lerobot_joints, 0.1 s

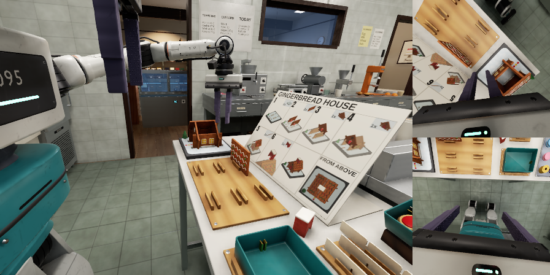R joints 123 5 -73 89 -56 107 -85, 303 36 1173, 0 0 -100, 0 -100 0, 128. L joints 113 46 -109 64 -72 93 -106, 558 371 1015, 1 -6 -100, -85 53 -3, 27. Torso joints 338. Camera 382 -320 1193, 15 93 -33, 99 -16 2
{"right_j1.pos": 122.5, "right_j2.pos": 4.9, "right_j3.pos": -73.4, "right_j4.pos": 89.5, "right_j5.pos": -56.2, "right_j6.pos": 106.9, "right_j7.pos": -85.4, "right_grip.pos": 100, "left_j1.pos": 112.5, "left_j2.pos": 45.8, "left_j3.pos": -109.1, "left_j4.pos": 64.0, "left_j5.pos": -72.0, "left_j6.pos": 93.4, "left_j7.pos": -105.9, "left_grip.pos": 21, "t1.pos": 337.6}

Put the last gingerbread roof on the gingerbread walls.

{"right_j1.pos": 122.5, "right_j2.pos": 4.9, "right_j3.pos": -73.4, "right_j4.pos": 89.4, "right_j5.pos": -56.2, "right_j6.pos": 106.9, "right_j7.pos": -85.5, "right_grip.pos": 100, "left_j1.pos": 110.6, "left_j2.pos": 46.6, "left_j3.pos": -107.1, "left_j4.pos": 61.8, "left_j5.pos": -68.2, "left_j6.pos": 91.4, "left_j7.pos": -101.6, "left_grip.pos": 21, "t1.pos": 337.6}
